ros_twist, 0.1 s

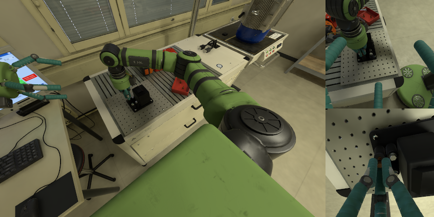R 525 -122 71, 0 0 -100, 36 -93 0, 9. L 466 43 305, -17 -89 -43, -92 -2 39, 102. Camera 107 -43 521, 45 -34 -83, -60 -80 0

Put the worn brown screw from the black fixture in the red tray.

right_twist: {linear: {x: 0.000, y: 0.000, z: 0.000}, angular: {x: 0.04, y: -0.02, z: 2.05}}
right_gripper: {position: 0.000}
left_twist: {linear: {x: 0.000, y: 0.000, z: 0.000}, angular: {x: 0.00, y: 0.00, z: 0.00}}
left_gripper: {position: 0.102}
